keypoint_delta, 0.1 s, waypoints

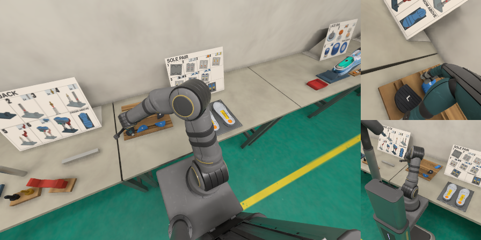R -297 593 360, 0 100 0, -68 1 73, 81, tips 13 -9 104, 18 88 105, 4 86 106. Base. Head -23 54. Camera 642, 0 81 58, 100 0 0

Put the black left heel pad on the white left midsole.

R501507500491500509508499490t500509501i500492501m500492500 B500500500 E502500
